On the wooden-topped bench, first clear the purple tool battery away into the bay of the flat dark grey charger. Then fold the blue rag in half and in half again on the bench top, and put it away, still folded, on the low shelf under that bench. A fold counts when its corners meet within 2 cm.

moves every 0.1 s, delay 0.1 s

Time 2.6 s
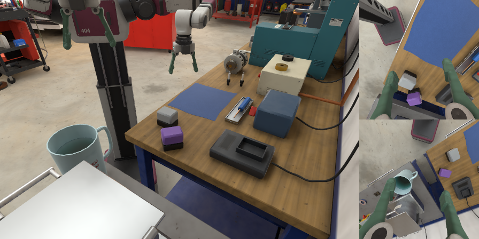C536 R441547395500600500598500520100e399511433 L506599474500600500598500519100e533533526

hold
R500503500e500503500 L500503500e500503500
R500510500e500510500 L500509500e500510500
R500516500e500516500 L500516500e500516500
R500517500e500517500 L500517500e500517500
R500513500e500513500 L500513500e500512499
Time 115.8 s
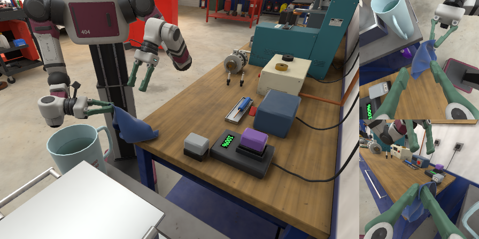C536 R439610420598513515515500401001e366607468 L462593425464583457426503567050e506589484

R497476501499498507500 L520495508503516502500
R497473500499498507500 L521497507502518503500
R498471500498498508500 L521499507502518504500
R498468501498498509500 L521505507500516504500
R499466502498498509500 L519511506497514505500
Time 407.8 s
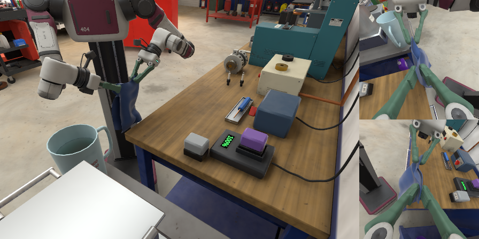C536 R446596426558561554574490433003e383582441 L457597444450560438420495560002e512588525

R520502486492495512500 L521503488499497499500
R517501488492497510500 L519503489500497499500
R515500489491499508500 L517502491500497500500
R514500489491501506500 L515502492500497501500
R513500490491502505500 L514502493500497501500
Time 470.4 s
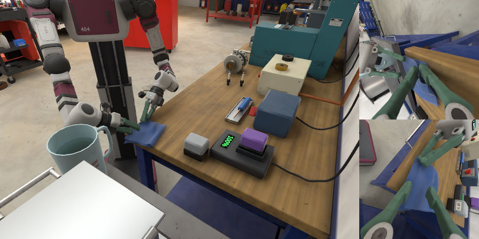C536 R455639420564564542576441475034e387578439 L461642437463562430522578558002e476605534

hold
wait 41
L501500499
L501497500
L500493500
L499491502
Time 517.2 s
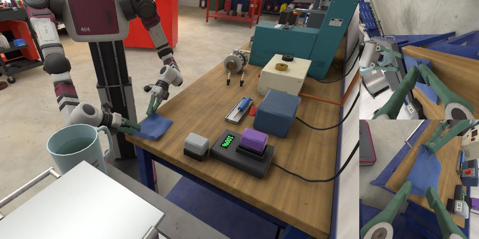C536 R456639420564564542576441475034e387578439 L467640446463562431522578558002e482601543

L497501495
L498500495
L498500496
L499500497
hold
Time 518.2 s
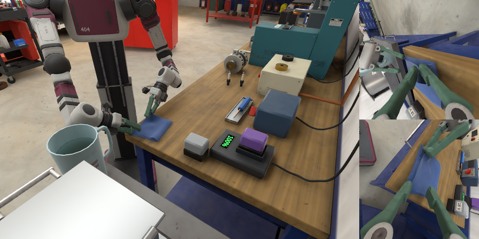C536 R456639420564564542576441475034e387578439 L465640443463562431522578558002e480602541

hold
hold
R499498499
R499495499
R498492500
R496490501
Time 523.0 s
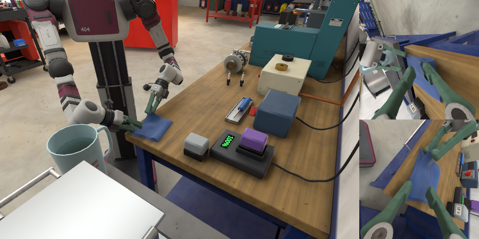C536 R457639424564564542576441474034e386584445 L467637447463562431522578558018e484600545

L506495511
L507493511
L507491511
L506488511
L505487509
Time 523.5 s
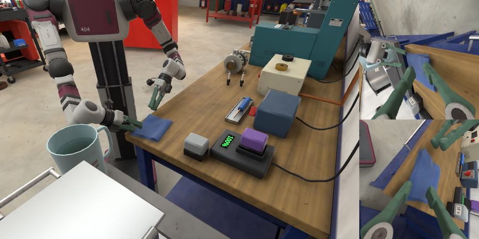C536 R457639424564564542576441475034e386584445 L471632453463562431522578558018e490594551

L502493505
L500498501
hold
hold
R500498500
R500496500
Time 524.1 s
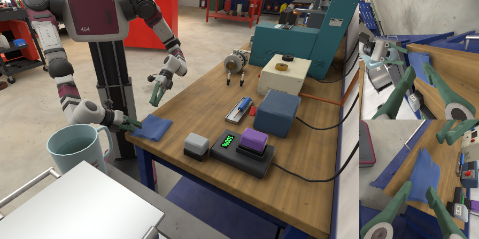C536 R457639424564564542576441475034e386584445 L471630455463562431522578558018e492592552

R499493500
R497489500
R493487501
R490487501
R488490499499499500500
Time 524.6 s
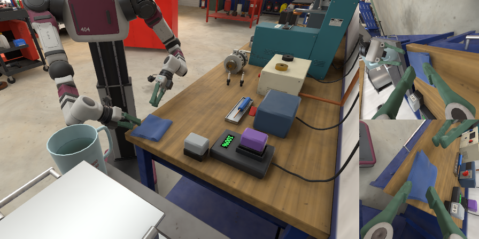C536 R455634424564565542576441475034e384588448 L471630455463562431522578558018e492592552

R486493496
R484494493498499500500
R481494492497499500500
R482494493497499500500
R487495495498499500500
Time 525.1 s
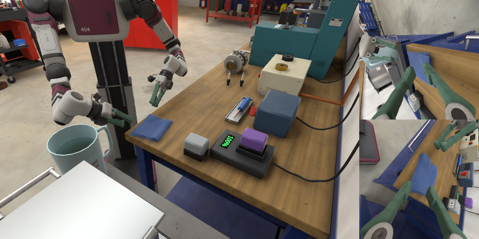C536 R446629421563567540577440478034e378592449 L471630455463562431522578558018e492592552

R493498497
hold
hold
R500500500
R500500500
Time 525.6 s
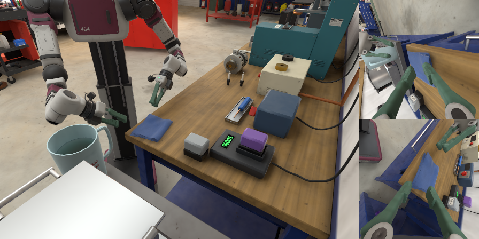C536 R443628420563567539577440479034e376592449 L471630455463562431522578558018e492592552

R504502501
R509504503
R513506504501500500500
R516507504502501500500
R517507505502501500500
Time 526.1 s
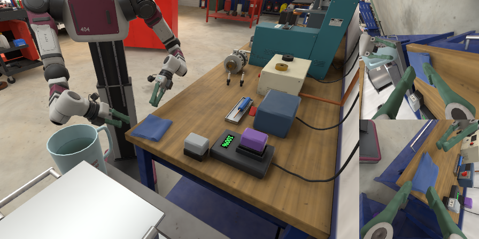C536 R448631421563567540577440479034e380590448 L471630455463562431522578558018e492592552

R517507505
R514506503501501500500
R511506503
R509508502501501500500
R506510501502501500500
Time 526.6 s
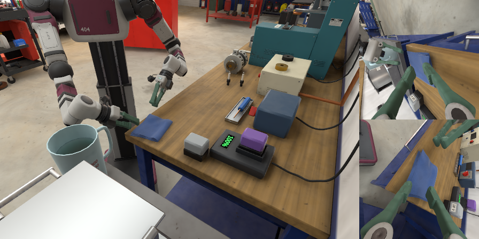C536 R456635423563566541577441476034e385586446 L471630455463562431522578558018e492592552

R503509500
R501506499
R500504499
R500503500500500500500
R500501500
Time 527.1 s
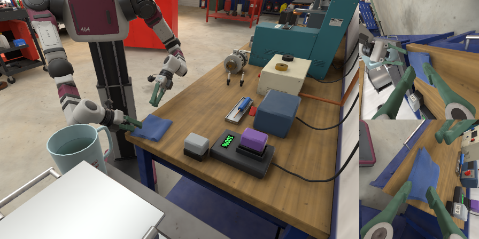C536 R457638423564565542577441475034e386584444 L471630455463562431522578558018e492592552

R499500499
R498500497
R498500496
R497500496
R497500496
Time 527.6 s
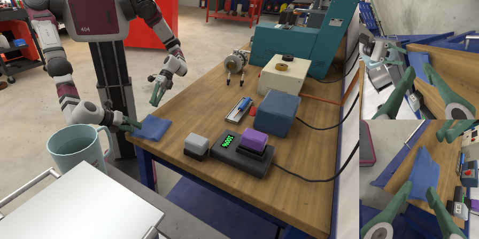C536 R456638422564565542577441475034e386582443 L471630455463562431522578558018e492592552

R497500496
R498500497
hold
hold
R500498500
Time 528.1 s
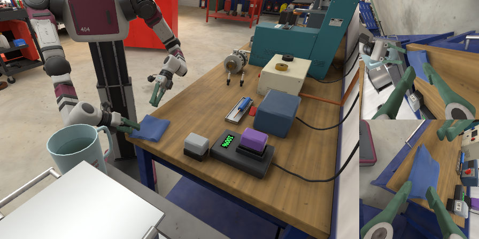C536 R455638420564565542577441475034e386581441 L471630455463562431522578558018e492592552

R499496500
R499493501
R497490502
R493488503
R490487503
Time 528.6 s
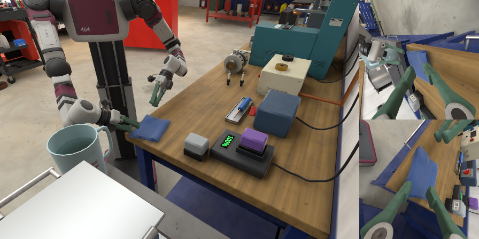C536 R455635421564565542577441475034e384584444 L471630455463562431522578558018e492592552

R488488503
R488491502
R492496501
hold
hold
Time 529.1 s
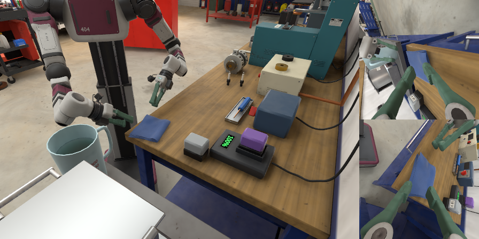C536 R449630422564565541577441475034e380590448 L471630455463562431522578558018e492592552

hold
L498506501
R500499500 L495512502
L493515501
L493517499
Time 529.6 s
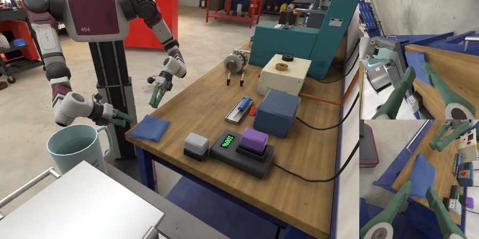C536 R449630422564565542577441475034e380590448 L470634455463562430522578558018e486594552

L493515497
L493511495
L494506493
L495503493
L496501494
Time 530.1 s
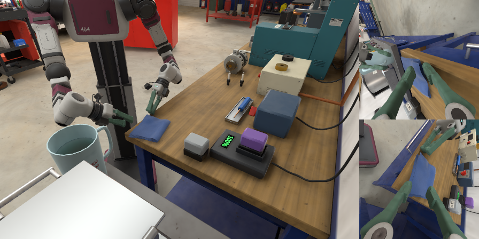C536 R449630422564565542577441475034e380590448 L466640453463562430522578558018e480598550

L497500495
L498500497
L499500498
hold
hold
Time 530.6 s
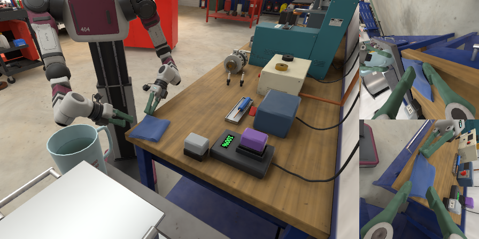C536 R449630422564565542577441475034e380590448 L465640450463562431522578558018e479600548

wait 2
L499500500
L498500499
L497500498
L497500497
hold
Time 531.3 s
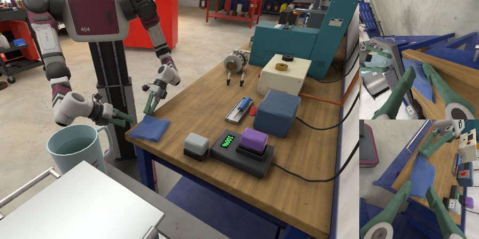C536 R449630422564565542577441475034e380590448 L464640449463562431522578558018e478600547

L499500498
hold
hold
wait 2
L501499502
L502499504
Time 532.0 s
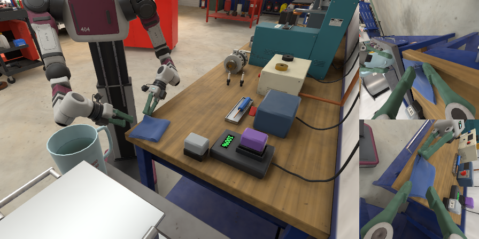C536 R449630422564565542577441475034e380590448 L464640449463562431522578558018e478601546

L503499506
L502500507
L499500508
L496501508
L494501507
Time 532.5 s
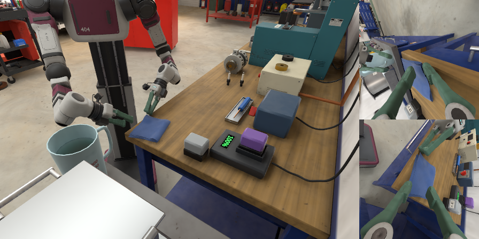C536 R449630422564565542577441475034e380590448 L464640453463562431522578558018e478599549

L493501505
L494502502
L496501499
L497501497
L497500496
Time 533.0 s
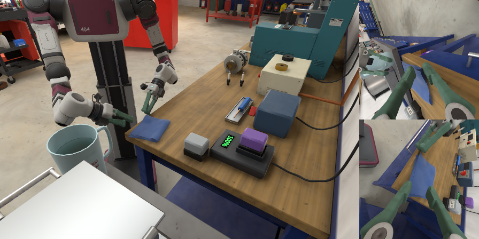C536 R449630422564565542577441475034e380590448 L461641454463562430522578558018e474599551

L497500495
L497500495
L497500497
L498500498
hold
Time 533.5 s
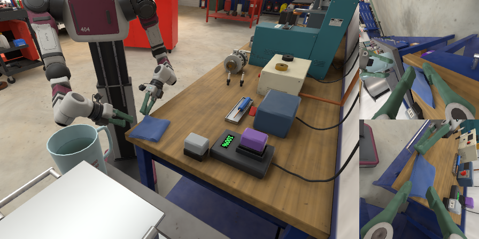C536 R449630422564565542577441475034e380590448 L460641452463562431522578558018e473601549

hold
hold
L500499499
L499499498
L498499497
L499499497
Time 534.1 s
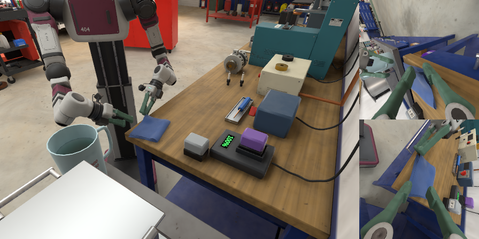C536 R449630422564565542577441475034e380590448 L459641451463562431522578558018e473601548

L501498498
L502497498
L503497497
L504498496
L503499497
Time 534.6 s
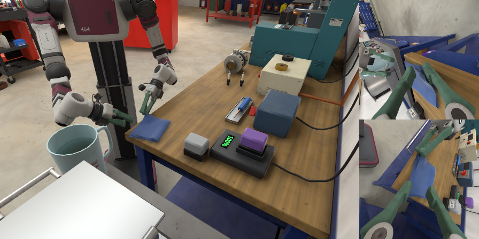C536 R449630422564565542577441475034e380590448 L460639449463562431522578558018e474601547

L502500498
L502500499
hold
hold
L500500500500500500490
L501501500500500500482
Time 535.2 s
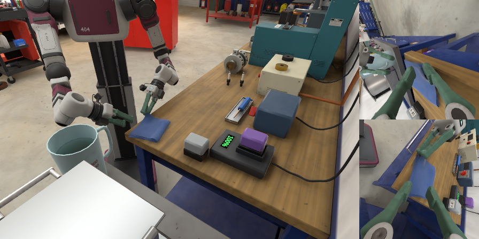C536 R449630422564565542577441475034e380590448 L461639449463562431522578558018e476601546

L502501501
L501501501
L501501501
hold
hold
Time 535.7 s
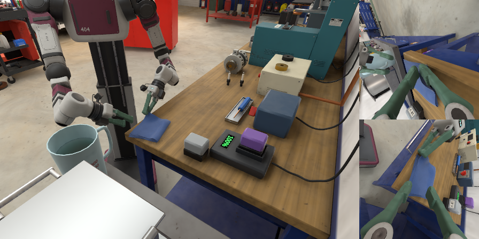C536 R449630422564565542577441475034e380590448 L462640449463562431522578558002e476601546

hold
hold
hold
L499499499
L498498498
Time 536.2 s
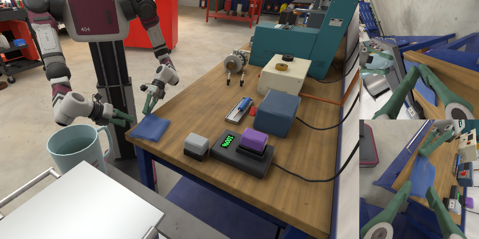C536 R449630422564565542577441475034e380590448 L462640449463562431522578558002e476601546

L497498497
L497499497
L497500497
L497500496
L497500497
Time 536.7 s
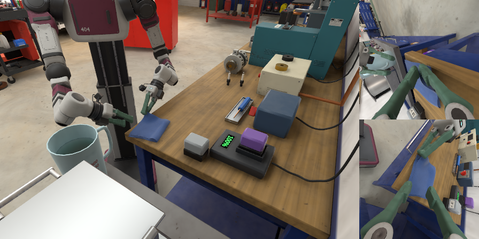C536 R449630422564565542577441475034e380590448 L461639447463562431522578558002e475602545

hold
hold
hold
hold
L500500499
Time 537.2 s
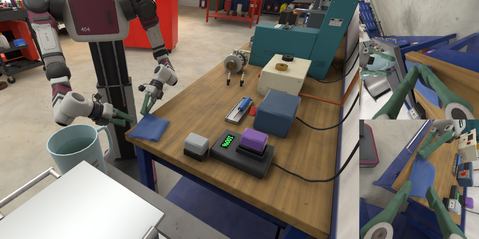C536 R449630422564565542577441475034e380590448 L460639447463562431522578558002e475602545

hold
hold
hold
hold
hold
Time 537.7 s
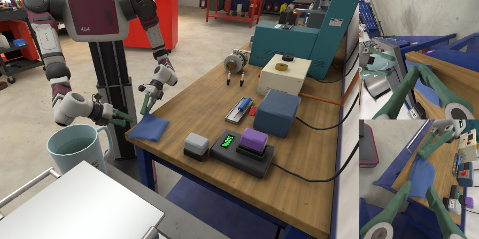C536 R449630422564565542577441475034e380590448 L460639447463562431522578558002e475602544

hold
hold
hold
hold
hold
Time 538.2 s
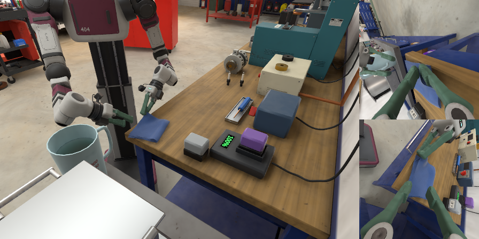C536 R449630422564565542577441475034e380590448 L460639447463562431522578558002e475602545

hold
hold
hold
hold
hold
hold
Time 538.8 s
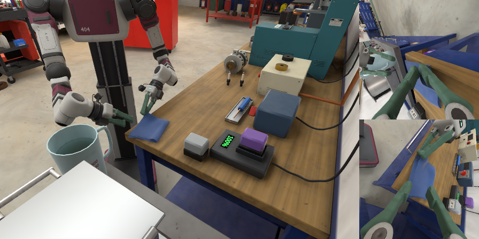C536 R449630422564565542577441475034e380590448 L460639447463562431522578558002e475602545

hold
hold
hold
hold
hold
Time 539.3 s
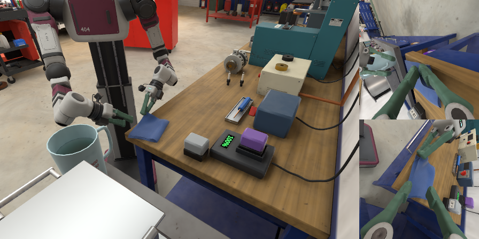C536 R449630422564565542577441475034e380590448 L460639447463562431522578558002e475602545

hold
hold
hold
hold
R500500500
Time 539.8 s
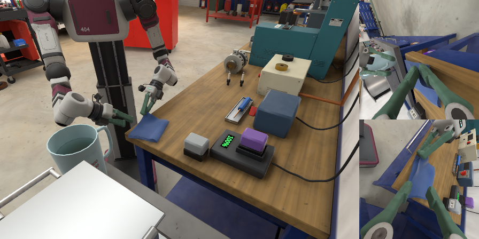C536 R449630422564565542577441475034e380590448 L460639447463562431522578558001e475602545

hold
hold
hold
hold
hold
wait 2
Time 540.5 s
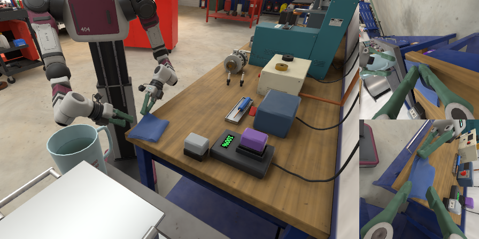C536 R449630422564565542577441475034e380590448 L460639447463562431522578558002e475602545

hold
hold
hold
hold
hold
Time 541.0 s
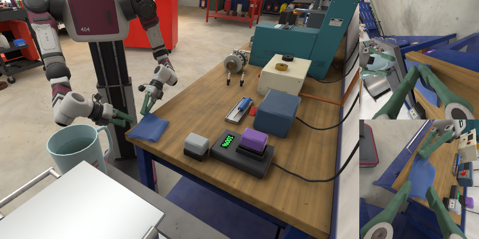C536 R449630422564565542577441475034e380590448 L460639447463562431522578558002e475602545

hold
hold
hold
hold
hold
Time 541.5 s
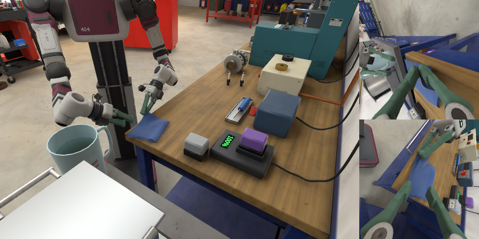C536 R449630422564565542577441475034e380590448 L460639447463562431522578558002e475602545

hold
hold
hold
hold
hold
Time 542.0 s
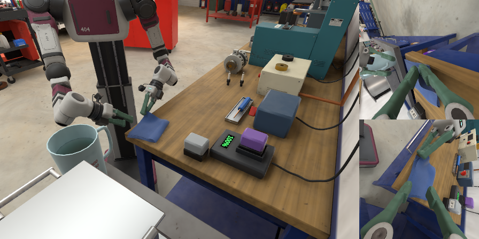C536 R449630422564565542577441475034e380590448 L460639447463562431522578558002e475602545

hold
hold
hold
hold
hold
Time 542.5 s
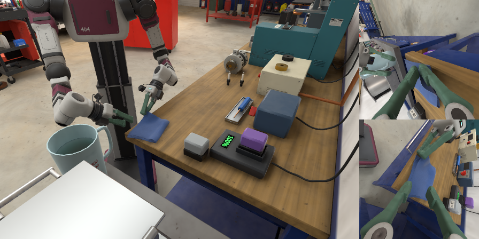C536 R449630422564565542577441475034e380590448 L460639447463562431522578558002e475602545

hold
hold
hold
hold
hold
hold
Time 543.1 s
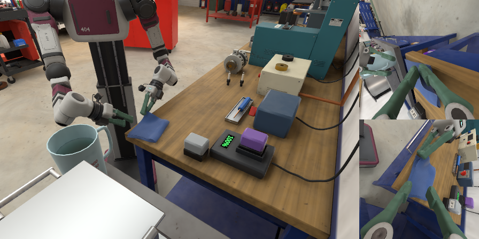C536 R449630422564565542577441475034e380590448 L460639447463562431522578558002e475602545

hold
hold
hold
hold
hold
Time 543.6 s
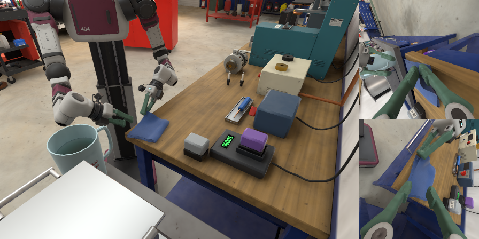C536 R449630422564565542577441475034e380590448 L460639447463562431522578559002e475602545

hold
hold
hold
hold
hold
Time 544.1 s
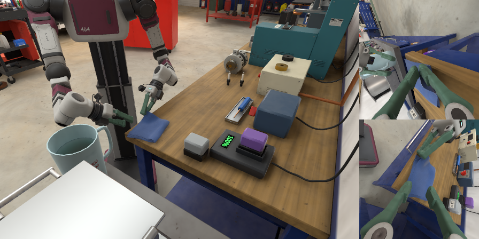C536 R449630422564565542577441475034e380590448 L460639447463562431522578559002e475602544

hold
hold
hold
R503502502
R506504504
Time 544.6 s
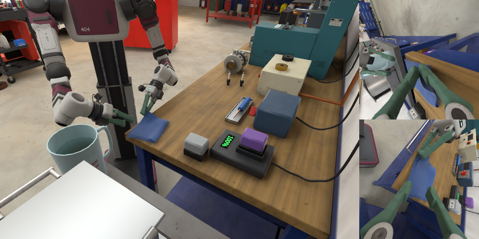C536 R449630422564565542577441475034e380590448 L460639447463562431522578558002e475602545

R509509506
R510512506
R510512506 L501500499
R509511506 L502502499
R505509503 L503504500
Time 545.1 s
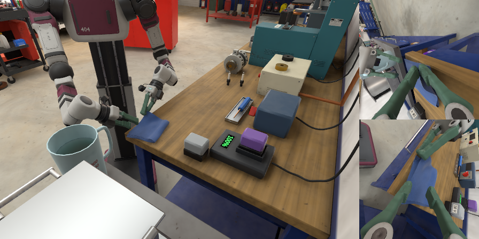C536 R455636426564565542577441475034e384589449 L461639447463562431522578558001e475602544

R502507501 L503505500
R501505501 L503506500
R501503500 L502506500
R500502500 L501504500
L500503500
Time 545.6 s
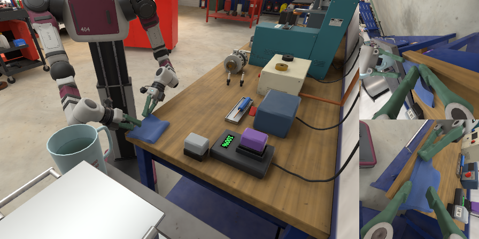C536 R456639426564565542577441475034e385588449 L462642447463562431522578558002e475602544

hold
hold
hold
hold
R500501498
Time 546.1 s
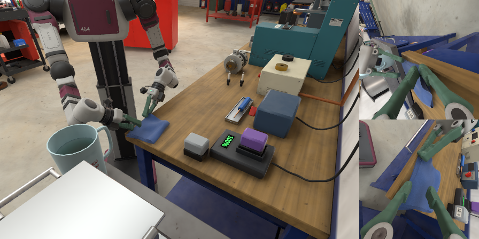C536 R456639426564565542577441475034e385589449 L462642447463562430522578558002e475602544

R500501497
R499500495
R499500494
R499501494
R499501495
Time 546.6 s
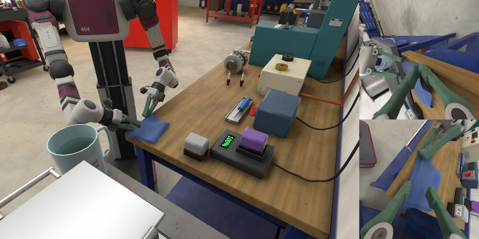C536 R456639425564565542577441475034e385587447 L462642447463562430522578558002e475602544

R499500496
hold
R500501498
hold
hold
